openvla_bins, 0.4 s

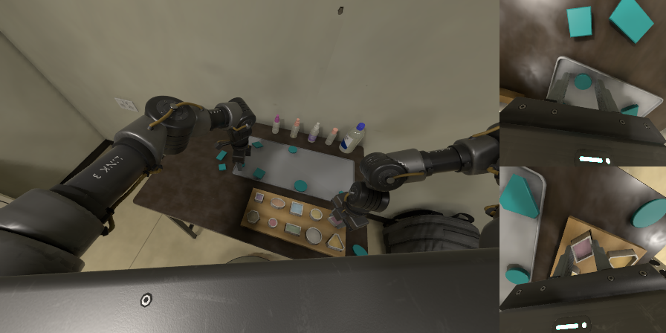R 318 196 654, 0 56 83, 31 79 -53, 34. L -39 -15 808, 0 55 83, 13 -83 55, 48. Base. Camera 688, 0 -56 -83

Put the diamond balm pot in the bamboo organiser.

127 128 128 128 128 128 105 128 128 128 128 128 128 54 128 128 128
